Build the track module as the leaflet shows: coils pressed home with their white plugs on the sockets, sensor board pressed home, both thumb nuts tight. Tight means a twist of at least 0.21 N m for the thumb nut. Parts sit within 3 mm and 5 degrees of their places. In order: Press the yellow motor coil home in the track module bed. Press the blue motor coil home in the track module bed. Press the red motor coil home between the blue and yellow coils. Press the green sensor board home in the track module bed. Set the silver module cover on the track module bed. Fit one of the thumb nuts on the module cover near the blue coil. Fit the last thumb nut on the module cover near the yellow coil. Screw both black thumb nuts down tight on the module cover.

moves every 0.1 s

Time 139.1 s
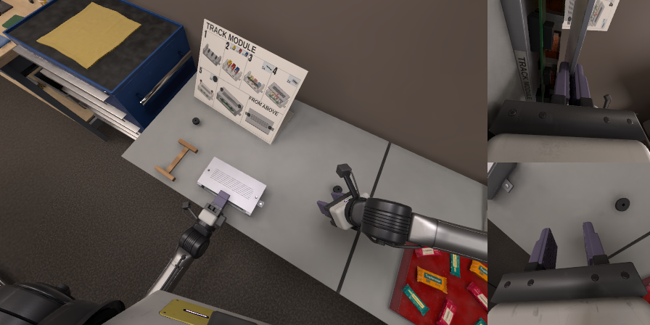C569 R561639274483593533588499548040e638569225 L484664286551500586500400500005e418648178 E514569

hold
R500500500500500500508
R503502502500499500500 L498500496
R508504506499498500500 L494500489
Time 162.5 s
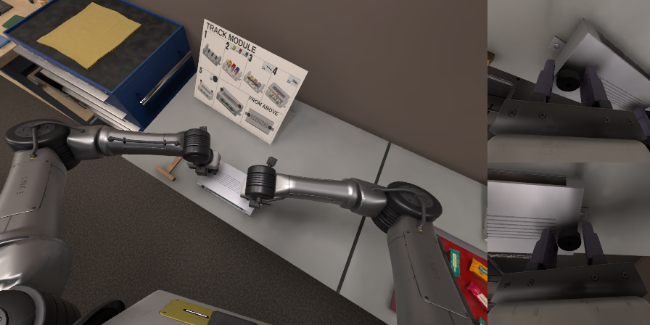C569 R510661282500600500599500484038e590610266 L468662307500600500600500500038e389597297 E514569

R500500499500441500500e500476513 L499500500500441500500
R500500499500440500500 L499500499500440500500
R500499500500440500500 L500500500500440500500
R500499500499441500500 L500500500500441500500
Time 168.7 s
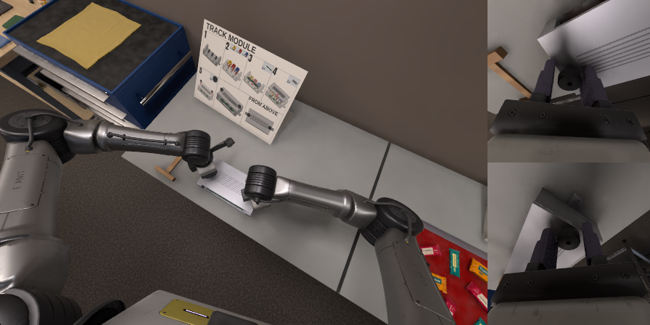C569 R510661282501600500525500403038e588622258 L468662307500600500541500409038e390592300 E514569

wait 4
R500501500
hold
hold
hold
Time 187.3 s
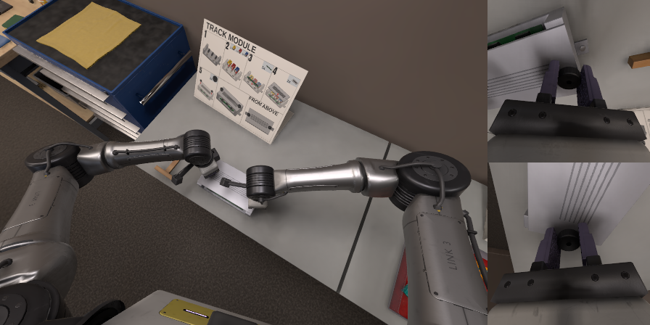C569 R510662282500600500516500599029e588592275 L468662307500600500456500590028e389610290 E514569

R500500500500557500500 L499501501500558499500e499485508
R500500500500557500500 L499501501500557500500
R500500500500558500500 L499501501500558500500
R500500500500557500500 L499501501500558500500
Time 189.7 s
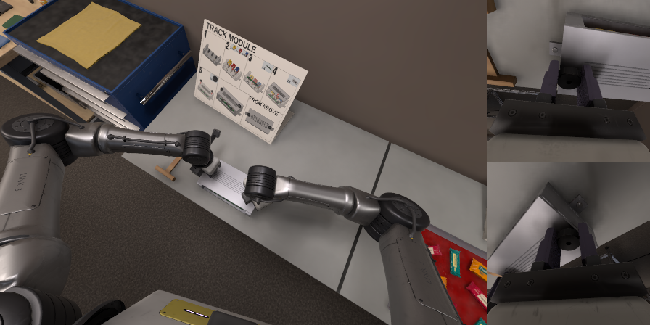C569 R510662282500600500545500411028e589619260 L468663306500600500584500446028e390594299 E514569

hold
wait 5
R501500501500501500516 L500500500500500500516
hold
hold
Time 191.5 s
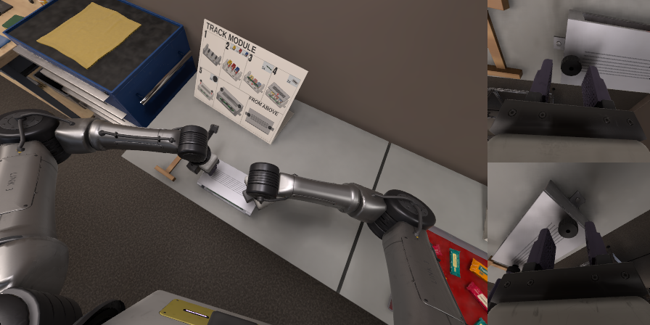C569 R512652281500600502544502410044e591615262 L467653307500600503584502446044e387589299 E514569

R528461495512500502526 L472460511512500499526
R537466493515500502500 L463466512515500499500
R542471492516500501500 L459472512516500500500
R541477492514500501500e543480473 L460477512514500500500
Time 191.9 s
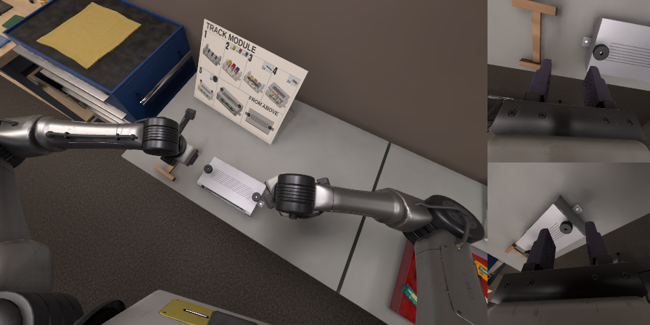C569 R526637279497597523544522413049e607607255 L452638312501597523584512448051e372580289 E514569

R536483493510500501500e537482472 L465482511510500500500
R527489495505500501500e527488476 L473489509506500500500
R518494496502500500500e517492484 L482495506
R510498498 L490498503
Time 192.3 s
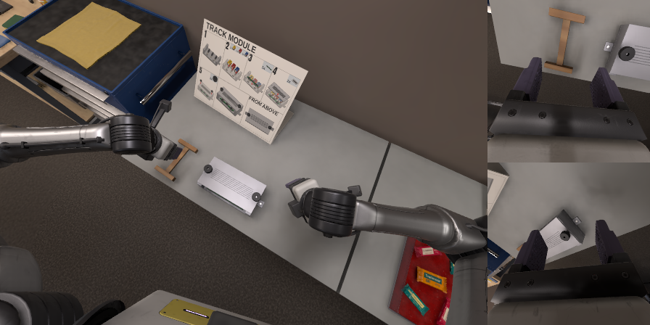C569 R538632276496595532544531415070e619601246 L440633316501594533584517449070e362575279 E514569

hold
R500500500
L500500500
hold
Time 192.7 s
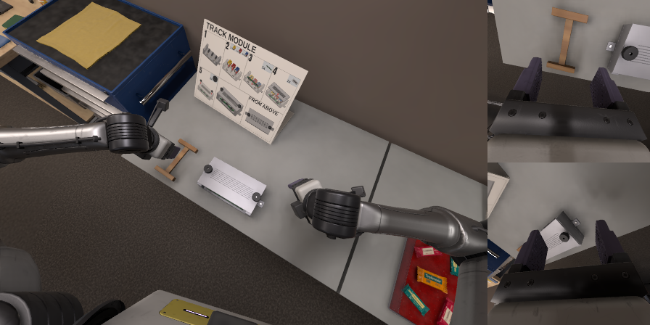C569 R539631276496595532544531415070e620601245 L439632316501594533584517449070e361575278 E514569

hold
hold
hold
hold
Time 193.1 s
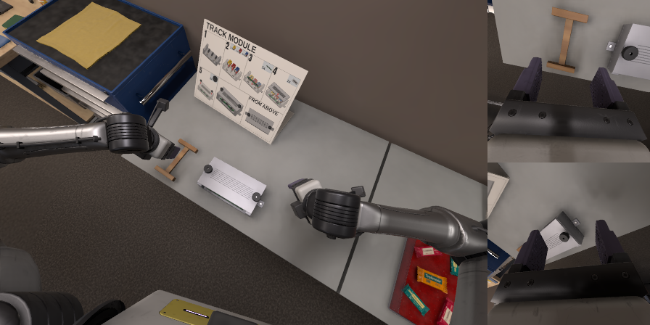C569 R539631276496595532544531415070e620601245 L439632316501594533584517449070e361575278 E514569

hold
hold
hold
hold
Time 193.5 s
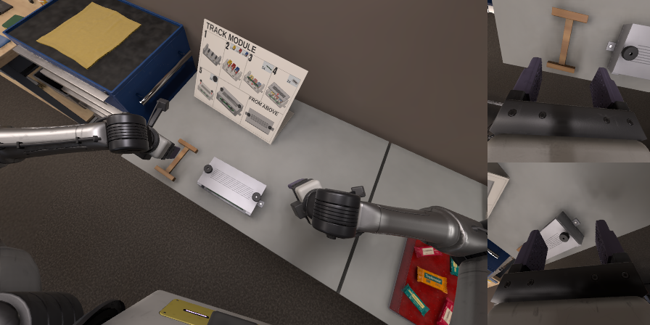C569 R539631276496595532544531415070e620601245 L439632316501594533584517449070e361575278 E514569

done
